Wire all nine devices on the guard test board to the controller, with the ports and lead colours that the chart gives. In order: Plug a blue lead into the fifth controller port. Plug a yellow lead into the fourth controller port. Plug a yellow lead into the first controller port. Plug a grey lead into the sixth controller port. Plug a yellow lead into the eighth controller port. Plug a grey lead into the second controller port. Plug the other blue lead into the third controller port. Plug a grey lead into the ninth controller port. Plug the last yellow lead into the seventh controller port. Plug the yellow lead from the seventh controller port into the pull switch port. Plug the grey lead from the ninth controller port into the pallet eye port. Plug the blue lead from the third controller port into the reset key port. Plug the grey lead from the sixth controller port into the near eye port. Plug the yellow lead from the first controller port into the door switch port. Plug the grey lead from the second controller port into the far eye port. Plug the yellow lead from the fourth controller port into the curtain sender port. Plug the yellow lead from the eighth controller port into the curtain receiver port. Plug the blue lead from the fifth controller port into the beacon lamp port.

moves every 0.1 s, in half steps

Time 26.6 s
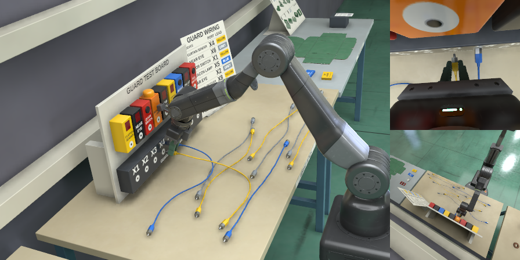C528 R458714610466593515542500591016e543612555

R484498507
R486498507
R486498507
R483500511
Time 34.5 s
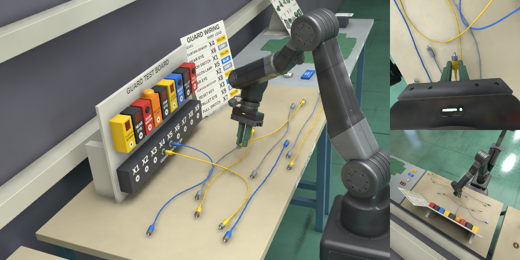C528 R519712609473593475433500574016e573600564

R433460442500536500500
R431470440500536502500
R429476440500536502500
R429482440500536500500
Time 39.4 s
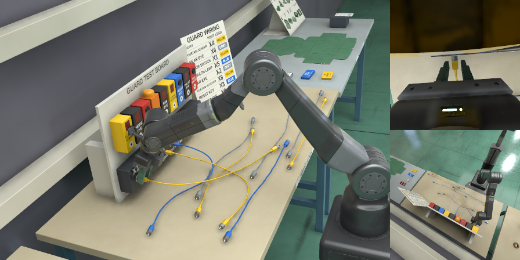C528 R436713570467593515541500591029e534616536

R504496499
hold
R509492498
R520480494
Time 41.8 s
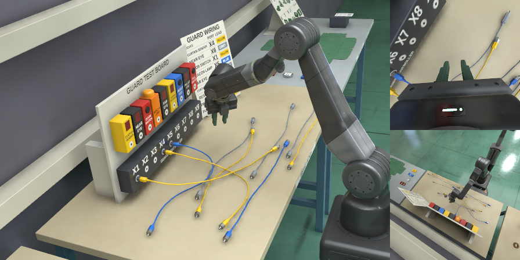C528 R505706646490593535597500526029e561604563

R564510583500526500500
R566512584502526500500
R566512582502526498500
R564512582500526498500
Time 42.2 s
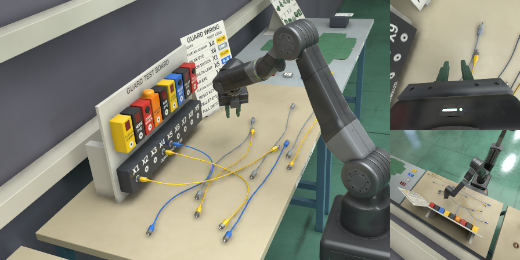C528 R519709665498593537600500506029e562608574

R562512581500524500500
R564514582502524500500
R563516579502526500500
R559520576502526500500
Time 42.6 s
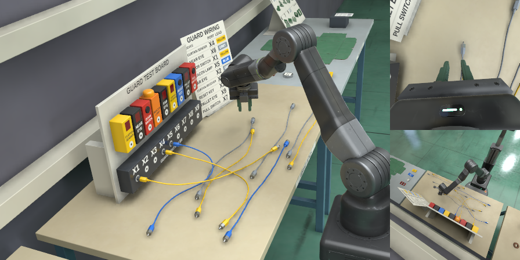C528 R532712684504593536599500487029e563615586

R550526562502522498500
R536532543502516498500
R520532523
R508528508500504500500
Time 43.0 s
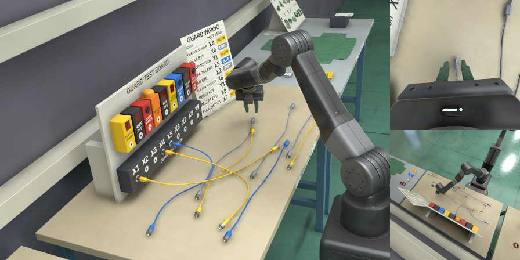C528 R539720692509593536597500477029e564622595

R502518500
R500508498
hold
R501498496
hold
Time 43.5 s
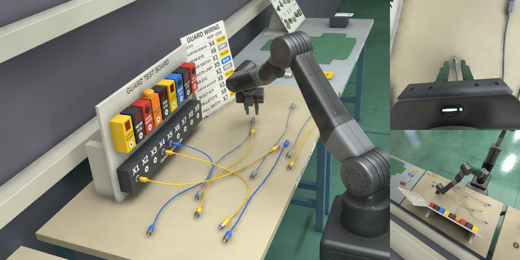C528 R539722692509593536597500476029e563623596

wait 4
R499498496
hold
hold
hold
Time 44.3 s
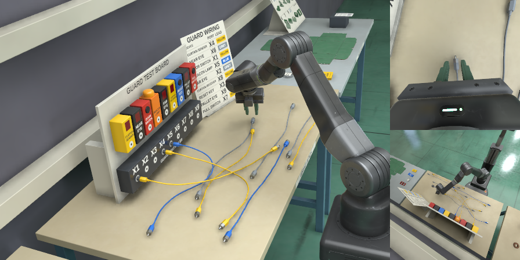C528 R539722692509593536597500476029e563623596

R502508492
R500520490502498500500
R500526492
R501526494
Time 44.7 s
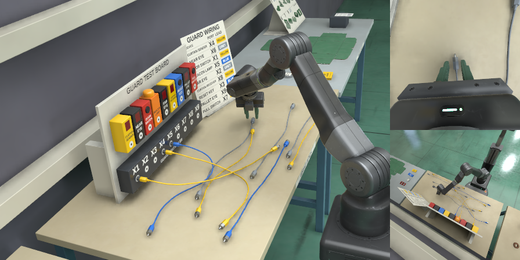C528 R539727691509593537597500477029e562624596

R501522494
R501518496
hold
R502502498
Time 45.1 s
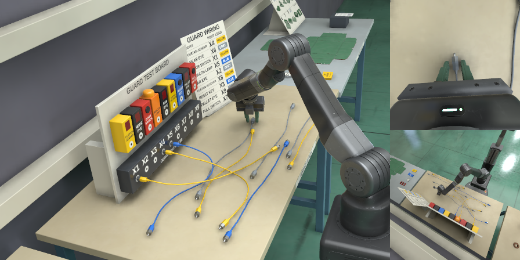C528 R539730691509593537597500477029e562625597

R502498498500500500472
hold
hold
hold
hold
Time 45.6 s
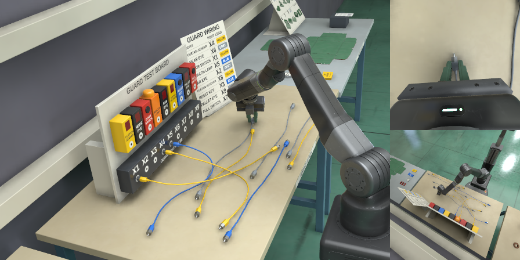C528 R539730691509593537597500477016e562625597

hold
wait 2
R501478496500498500500
R497458495500494500500
R489442485500484500500
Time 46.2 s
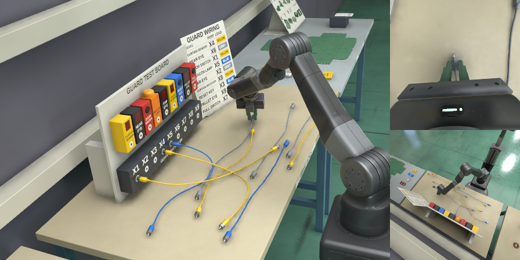C528 R538726691508593537598500479016e563623596

R477436473500474500500
R466438458500466500500
R456444449500464500500
R449452442500464500500
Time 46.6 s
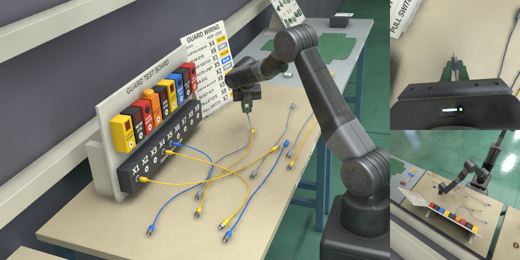C528 R531713683499593538600500503016e565615586

R446458439498464500500
R444464437498462500500
R443470434500462500500
R441476434500464502500
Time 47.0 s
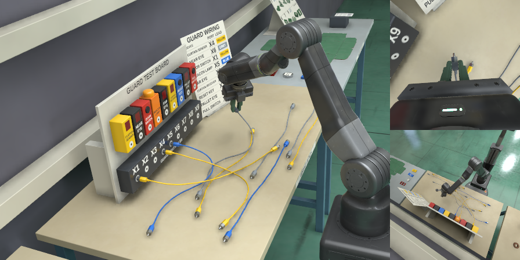C528 R519705669489593536595499531016e565608576

R439480433500464502500
R437484433500462500500
R437488433500462500500
R437494433500464500500
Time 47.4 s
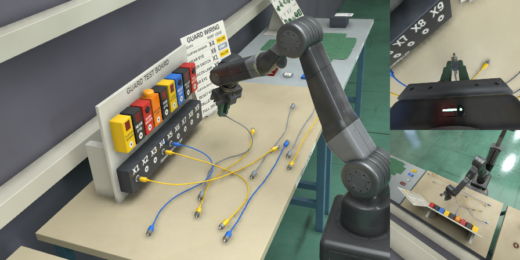C528 R507702656480593532584499553016e564605569

R436498435500464500500
R436502435498462502500
R436508437498462502500
R435520443500464500500
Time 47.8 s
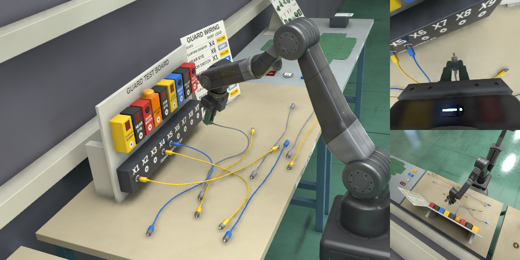C528 R492703642472593525566500575016e560605564

R435530453500464500500
R436536474500468502500
R444534494500476502500
R460526506500488500500
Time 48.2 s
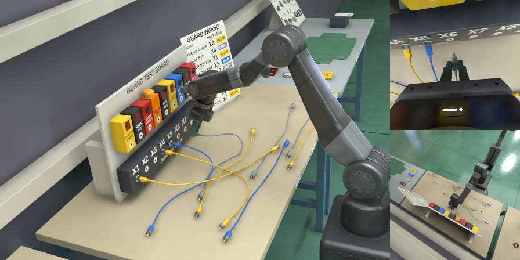C528 R478710634467593517545500589016e552610566

R476514507500496500500
R489506504
R496502501
hold
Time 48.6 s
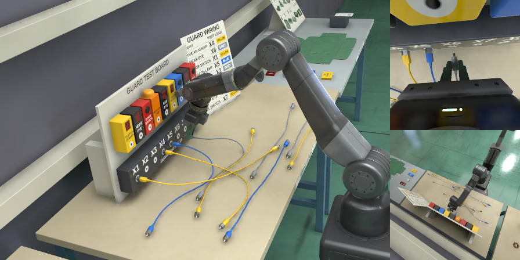C528 R473713636466593515542500591016e549613568

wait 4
R502498500
hold
hold
R502498498
hold
R500498498
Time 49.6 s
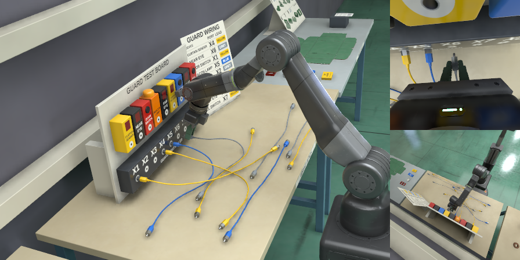C528 R473713636466593516542500591016e549613568

R490498500
R481500504498500498500
R480500506
R485500505
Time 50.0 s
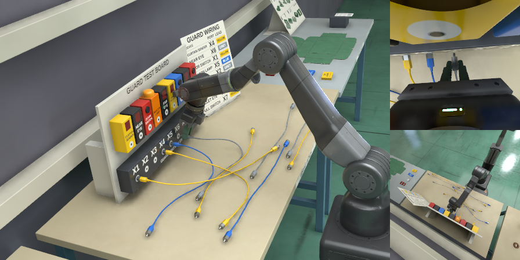C528 R469713637467593515542500591016e546616569

R487498505
R484498507
R484500509
R482500508
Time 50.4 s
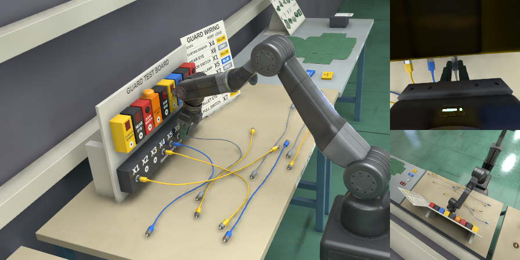C528 R468713638468594514542500591016e544618570

R484500507
hold
hold
R498498502
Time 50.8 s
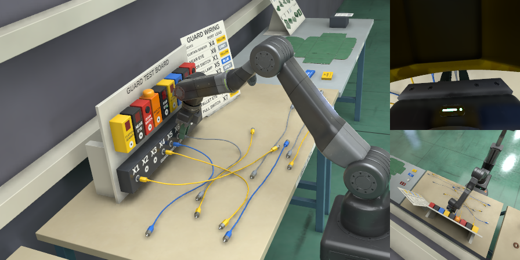C528 R467713638469594514542500591016e544618570

R505498497
R507498497
hold
hold
R505496497500500500513
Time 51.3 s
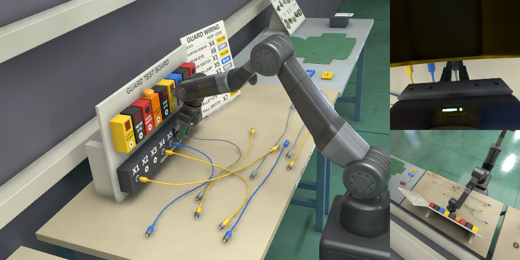C528 R467713638467593515542500591016e545617570

hold
hold
hold
R509492496
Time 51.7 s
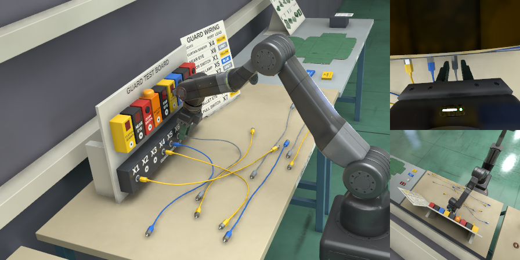C528 R468713638467593515542500591029e545616570

R519480490500504500500
R535466489500512500500
R549456492500522500500
R561454503500530500500
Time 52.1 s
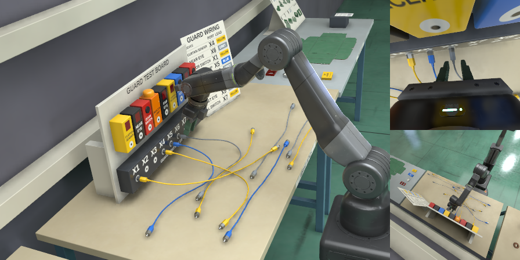C528 R475707636468593518550500587029e551611566

R572460518500534500500
R577468533500536500500
R577474539500538500500
R577480541500538498500
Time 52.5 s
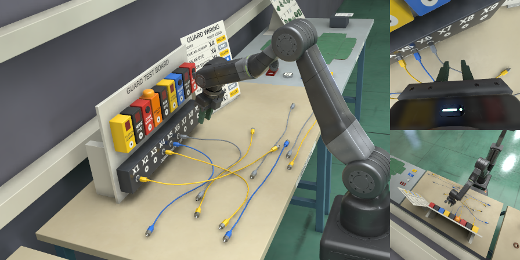C528 R491699643474593526572501570029e560605564

R578484544502536498500
R578490546502536500500
R578496546500538500500
R578506544500538500500
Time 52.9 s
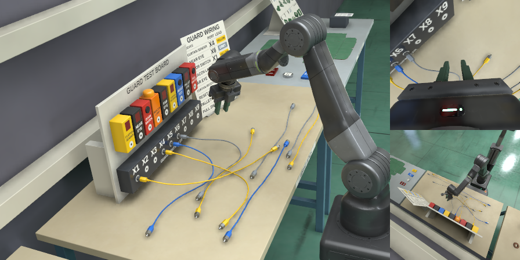C528 R508697653482593532588501547029e566603566

R577514543502538498500
R575524543502536498500
R573534541500536500500
R570542536500538500500
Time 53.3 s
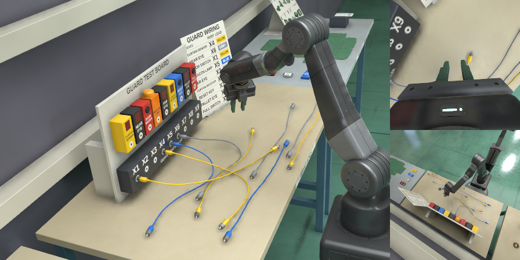C528 R524703663492593536598500520029e569604571

R563550532502538500500
R550558525502534500500
R534560514500530498500
R520554504500522498500
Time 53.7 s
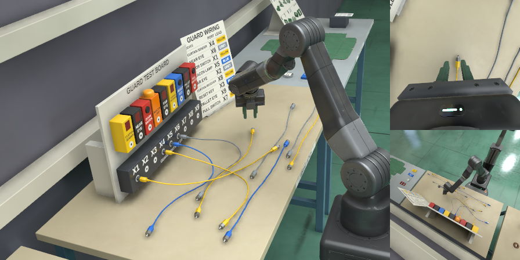C528 R535716669502593537600500494029e567609579

R506538499502512500500
R502520498
R500508498
R500502498
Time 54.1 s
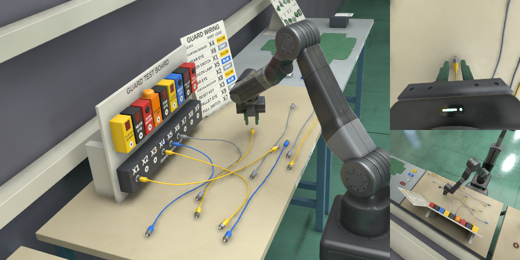C528 R536722669504593537599500488029e565611582

hold
hold
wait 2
R501508494500504500500
R504518493500508500500
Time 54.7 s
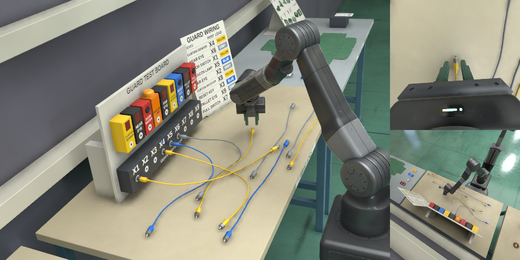C528 R536723669505593537599500487029e565612582

R504526493500508500500
R503526495500506500500
R501524494
R501520496
